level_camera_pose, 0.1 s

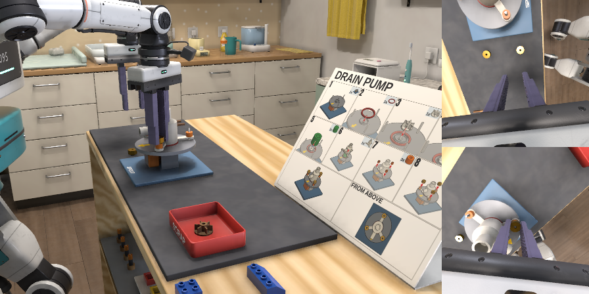R -144 303 973, 0 100 0, -53 0 -85, 22. L -240 279 1197, 0 100 0, -92 0 -40, 34. Camera 416, 0 32 95, 100 0 0
R464576493500600500447500415022 L440570549500600500408500460034

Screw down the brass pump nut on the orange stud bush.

R464576493500600500436500423000
